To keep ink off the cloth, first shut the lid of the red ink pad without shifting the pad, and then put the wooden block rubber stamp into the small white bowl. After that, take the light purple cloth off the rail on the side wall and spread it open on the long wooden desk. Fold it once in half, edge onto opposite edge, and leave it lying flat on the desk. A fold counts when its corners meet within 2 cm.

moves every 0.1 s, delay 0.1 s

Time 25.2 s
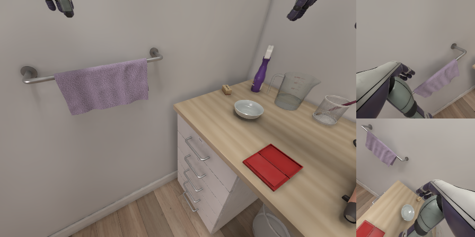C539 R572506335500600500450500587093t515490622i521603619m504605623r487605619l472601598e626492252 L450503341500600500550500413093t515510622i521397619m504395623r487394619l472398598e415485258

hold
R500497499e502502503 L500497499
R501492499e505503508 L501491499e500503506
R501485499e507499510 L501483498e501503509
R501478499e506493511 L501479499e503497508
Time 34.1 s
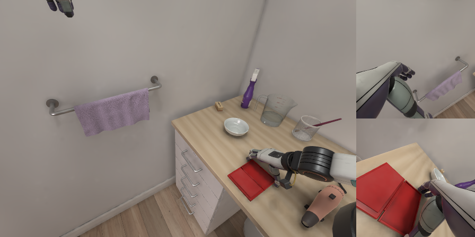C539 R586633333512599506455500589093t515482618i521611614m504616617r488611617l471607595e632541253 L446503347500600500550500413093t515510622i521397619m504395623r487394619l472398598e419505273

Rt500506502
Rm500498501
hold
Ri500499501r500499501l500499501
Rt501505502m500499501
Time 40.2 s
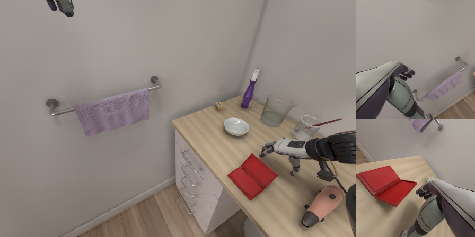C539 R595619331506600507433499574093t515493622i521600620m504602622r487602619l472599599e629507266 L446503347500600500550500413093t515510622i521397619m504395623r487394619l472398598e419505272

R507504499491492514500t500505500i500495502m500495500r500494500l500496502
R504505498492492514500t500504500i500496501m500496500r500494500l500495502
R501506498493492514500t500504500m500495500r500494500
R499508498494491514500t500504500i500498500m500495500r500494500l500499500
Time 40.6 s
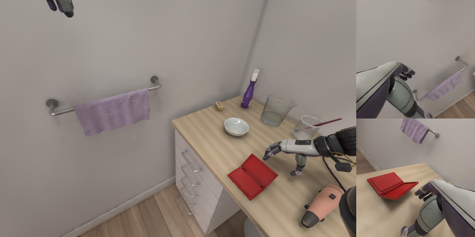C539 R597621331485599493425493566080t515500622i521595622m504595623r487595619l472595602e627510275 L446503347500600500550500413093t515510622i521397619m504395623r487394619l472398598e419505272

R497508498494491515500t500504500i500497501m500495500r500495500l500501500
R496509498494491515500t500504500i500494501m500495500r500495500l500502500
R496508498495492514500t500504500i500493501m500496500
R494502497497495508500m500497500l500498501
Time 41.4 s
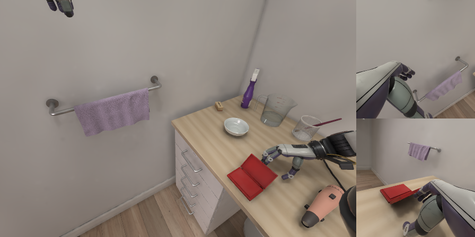C539 R592624328460589477418477553063t515508622i521585623m504586623r488586619l472590604e625522286 L446503347500600500550500413093t515510622i521397619m504395623r487394619l472398598e419505272

R489487493507500488500t500501500i500502500m499500500e505474477
R486487491508500486500t500497500i500504500m500502500e504474476
R485488491509500485500
R484490491509500485500m500501500
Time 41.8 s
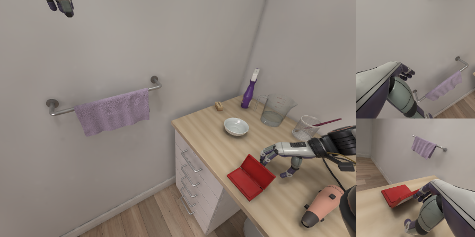C539 R589620325473595484416485551055t515513622i521583623m504584623r487586619l473587605e627512277 L446503347500600500550500413093t515510622i521397619m504395623r487394619l472398598e419505272

R484490490509500485500
R486483491509500485500
R489478492509500487500
R490486489507500489500
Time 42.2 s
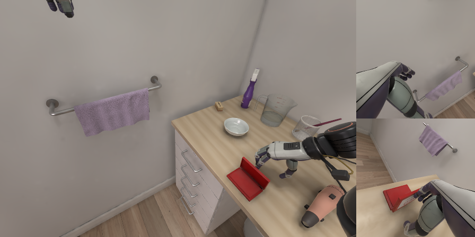C539 R582614321499600499413500550061t515510622i521586623m504586623r487586619l473587605e625500271 L446503347500600500550500413093t515510622i521397619m504395623r487394619l472398598e419505272

R490496486506500490500
R491503490505500492500
R493505494503500494500
R495506496502500496500
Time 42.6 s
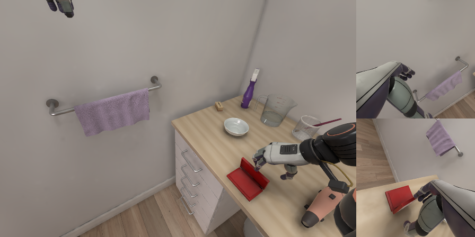C539 R578610317515598509414508551061t515510622i521586623m504586623r487586619l473587605e623493270 L446503347500600500550500413093t515510622i521397619m504395623r487394619l472398598e419505272

R496506497501500498500
R494508495501500498500
R491510493
R490512493500500498500
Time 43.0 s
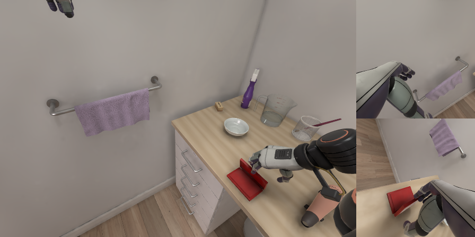C539 R575612315519597513414510551061t515510622i521586623m504586622r487586619l473587605e623495272 L446503347500600500550500413093t515510622i521397619m504395623r487394619l472398598e419505273

R488512493499500499500m501500501
R488512492498500501500
R489513493498500503500m500500501
R492513495497500505500m499500500
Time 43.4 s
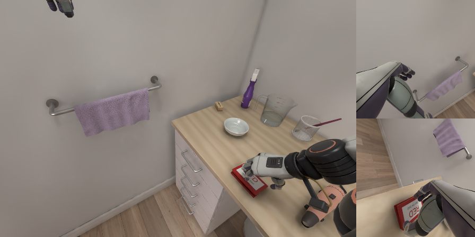C539 R570617312520597512414511551061t515510622i521586623m505586623r487586619l473587605e624501276 L446503347500600500550500413093t515510622i521397619m504395623r487394619l472398598e419505272

R495513497496500506500
R499510499496500507500
R503506501496500507500
R505506502496500507500
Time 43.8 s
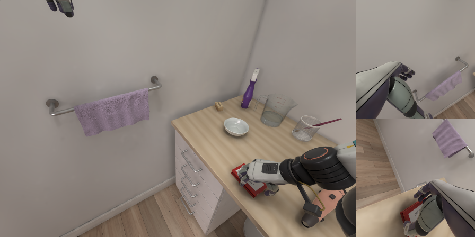C539 R567623310512599507414507550061t515510622i521586623m504586623r487586619l473587605e626508276 L446503347500600500550500413093t515510622i521397619m504395623r487394619l472398598e419505272

R504507502497500506500
R502504501498500503500
R501501500
hold
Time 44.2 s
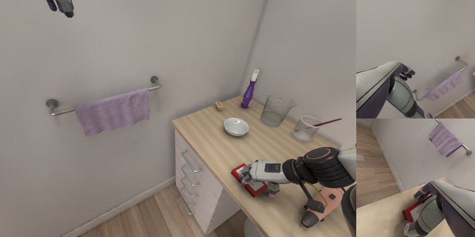C539 R568626311503600502413501550061t515510622i521586623m504586623r487586619l473587605e628511274 L446503347500600500550500413093t515510622i521397619m504395623r487394619l472398598e419505272

R500499500
hold
R500502500
R500505500
R500505500
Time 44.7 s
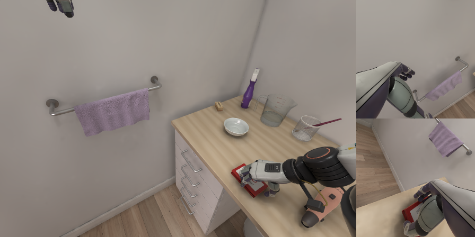C539 R569626311503600502413502550061t515510622i521586623m504586623r487586619l473587605e628511274 L446503347500600500550500413093t515510622i521397619m504395623r487394619l472398598e419505272

R501506499
R500506500
R501508499
R501500500500500500500m501502501
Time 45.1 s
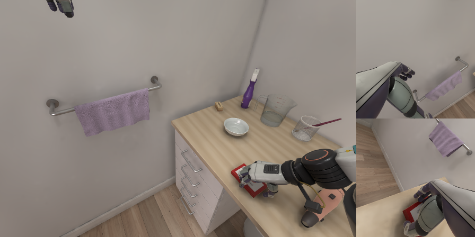C539 R568627312502600503413500550060t515510622i521586623m503585622r487586619l473587605e629514274 L446503347500600500550500413093t515510622i521397619m504395623r487394619l472398598e419505273

R502499500499500499500
hold
hold
hold
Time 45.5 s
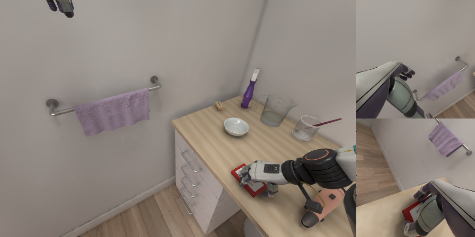C539 R568627312502600503413501550061t515510622i521586623m504586623r487586619l473587605e628513273 L446503347500600500550500413093t515510622i521397619m504395623r487394619l472398598e419505272

hold
R503496500
R506493502
R513494506499500500500m500499500
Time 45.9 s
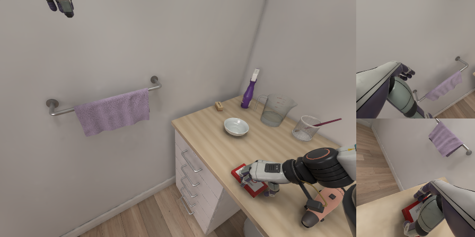C539 R569626312503600502413501550061t515510622i521586623m504587623r487586619l473587605e628512273 L446503347500600500550500413093t515510622i521397619m504395623r487394619l472398598e419505272

R519498510
R518501511
R514503509
R508505505
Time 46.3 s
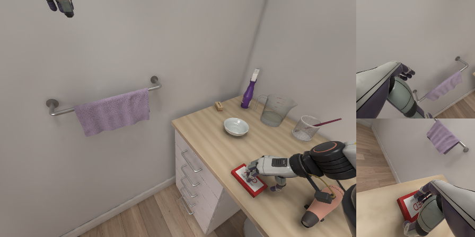C539 R576626316502600502413501550061t515510622i521586623m504586623r487586619l473587605e628510272 L446503347500600500550500413093t515510622i521397619m504395623r487394619l472398598e419505272

R502506501
R498504498
R496502496m500501500
R494502495
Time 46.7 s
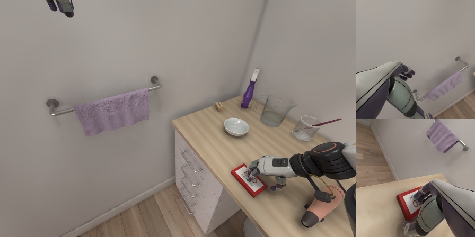C539 R577627317502600502413501550061t515510622i521586623m504585622r487586619l473587605e629512272 L446503347500600500550500413093t515510622i521397619m504395623r487394619l472398598e419505273

R493502495
R493502495m500502501
R494502495
R496502496
